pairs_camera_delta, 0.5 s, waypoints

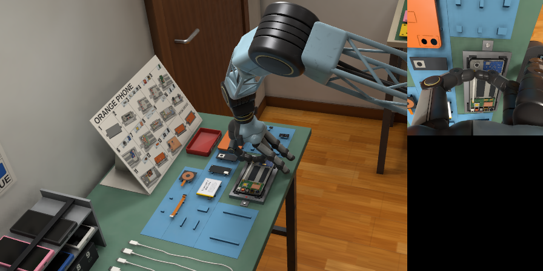R 160 82 1574, 22 76 61, 90 9 -43, 0, tips 0 -13 158, 30 116 164, 0 9 160, -30 116 164. Camera 1034, -12 -80 -59

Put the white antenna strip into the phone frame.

position x=+0 y=+1 z=+2 rotation rx=+0.0 ry=+0.1 rz=+0.0 thumb thumb_x=+0 thumb_y=+2 thumb_z=-1 index index_x=+0 index_y=+3 index_z=-3 middle middle_x=+0 middle_y=-3 middle_z=-1 ring ring_x=+0 ring_y=+0 ring_z=+0
